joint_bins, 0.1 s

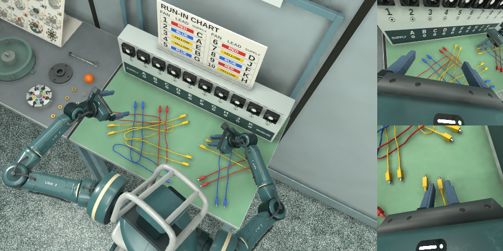R joints 65 23 -68 73 -79 66 -57, 529 16 25, -6 70 -71, 100 9 0, 24. L joints 79 111 -74 120 -60 39 -28, 416 413 211, 75 -39 -53, -46 -89 0, 110. Torso joints 355. Base. Camera -140 -139 1593, 40 16 -90, 46 -88 4

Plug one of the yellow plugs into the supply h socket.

128 127 128 127 128 128 127 1 128 128 128 128 128 128 128 255 128 128 128 128
